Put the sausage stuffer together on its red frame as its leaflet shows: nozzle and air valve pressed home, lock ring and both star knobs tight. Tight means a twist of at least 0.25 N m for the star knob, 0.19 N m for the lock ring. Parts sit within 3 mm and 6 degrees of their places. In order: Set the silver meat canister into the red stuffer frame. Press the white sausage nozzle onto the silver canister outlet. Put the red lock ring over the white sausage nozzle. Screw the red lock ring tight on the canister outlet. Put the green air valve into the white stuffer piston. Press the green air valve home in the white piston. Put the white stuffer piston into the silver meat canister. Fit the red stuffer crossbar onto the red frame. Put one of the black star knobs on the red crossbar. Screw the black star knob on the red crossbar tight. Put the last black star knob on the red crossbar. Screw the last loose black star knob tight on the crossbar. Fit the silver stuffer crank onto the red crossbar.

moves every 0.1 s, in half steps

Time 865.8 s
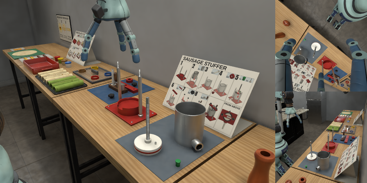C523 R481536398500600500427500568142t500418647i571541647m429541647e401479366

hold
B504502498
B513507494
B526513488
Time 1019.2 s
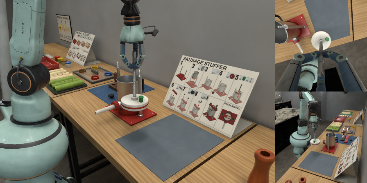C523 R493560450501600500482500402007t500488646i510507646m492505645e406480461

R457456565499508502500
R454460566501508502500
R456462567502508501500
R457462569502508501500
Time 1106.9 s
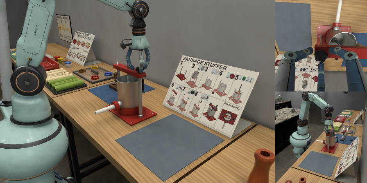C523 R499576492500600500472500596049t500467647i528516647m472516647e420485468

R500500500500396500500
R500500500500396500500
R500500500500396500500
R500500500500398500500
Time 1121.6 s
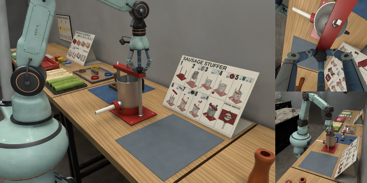C523 R499576492500600500589500546032t500475646i520512646m479512646e420485468

R498498499500572500500
R498498499500574500500m515488492
R498498499500574500500
R498498499500572500500
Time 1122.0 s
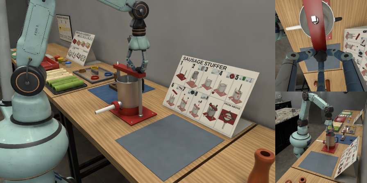C523 R499576492500600500600500493032t500475646i520512646m479512646e420485468

R498498499500572500500
R498496499500572500500
R498496499500574500500
R498498501500574500500
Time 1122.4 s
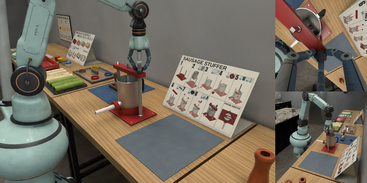C523 R499576492500600500581500442032t500475646i520512646m479512646e420485468

R498498501500574500500
R498498499500572500500
R498498499500572500500
R498498501500574500500
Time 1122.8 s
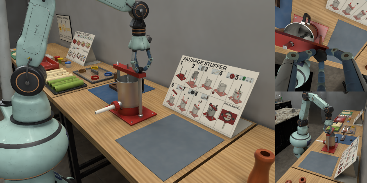C523 R499576491500600500539500408032t500475646i521510646m480513646e420485468

R498498501500574500500
R498496501500570500500t500511496i481497492m513484492
R500500500500478500500
Ri480500492m510481492
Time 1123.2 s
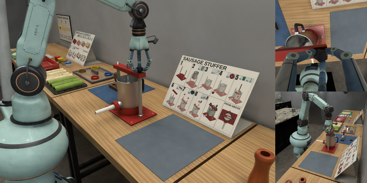C523 R499576491500600500502500400032t500475646i522508646m482516646e420485468

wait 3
R496500501t500516493i478493489m521481486
Rt500523489i471489482m529477479
Ri470488482
R496498501500504500500m529477479
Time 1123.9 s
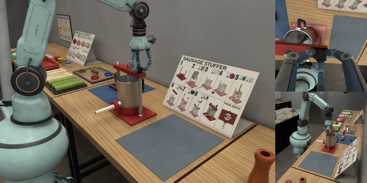C523 R499576491500600500522500402031t500476645i518510645m479513646e420485468

R496498501500506500500
R496498501500506500500i470489482m529476478
R496498501500508500500
R496500501500508500500
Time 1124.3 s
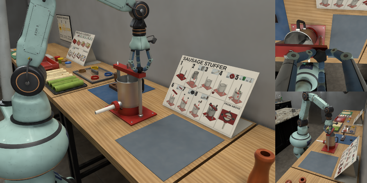C523 R499576491500600500517500401031t500476645i519510645m479513646e420485468

R496500501500508500500
R496498501500508500500i470490482m527475479
R496498501500506500500
R496500501500506500500i469492482m527473478
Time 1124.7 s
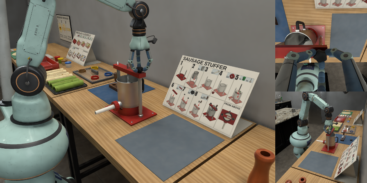C523 R499576491500600500513500401031t500476645i519509645m480514646e420485468

hold
R496500501500504500500
R498500499500500500500i469493482m526473479
hold
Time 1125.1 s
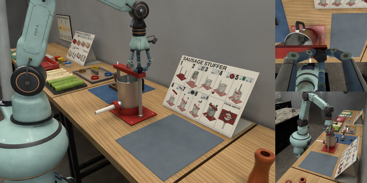C523 R499576491500600500512500401031t500476646i519510645m480514646e420485468

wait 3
Rt500517493i477494489m520480487
Rt500505498i493499497m506494497
Rt500499500i501501500m499500500
Rt500497500i502502500m497501500
Rt500495500i505504500m494502500
R500500500t500490500i509507500m490503500
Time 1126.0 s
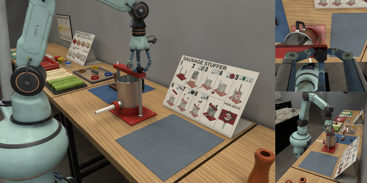C523 R499576491500600500512500401040t500471646i524512646m476516646e420485468

Ri509507500
Rt500496501i506504501m495502500
hold
hold
Ri499500500
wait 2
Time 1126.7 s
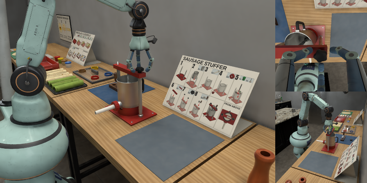C523 R499576491500600500512500401054t500465647i531517647m470518647e420485468

R500492500500496500500
R499484502500492500500
R500474508500484500500
R499468516500478500500
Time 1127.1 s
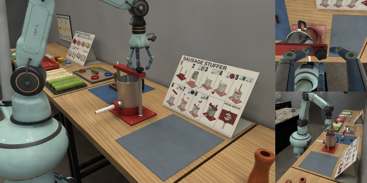C523 R499573492500600500519500402054t500465647i530517647m470518647e419485468

R497468532500472500500
R496474551500466500500
R493484567499464502500
R491496576499464502500
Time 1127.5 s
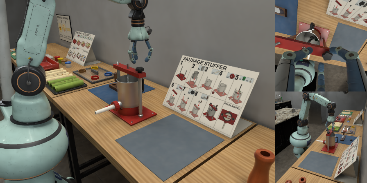C523 R498567502500600499541499409054t500465647i530517647m470518647e419485470

R492504581502466501500
R492508579502466501500
R490514578500464500500
R489522576500466500500
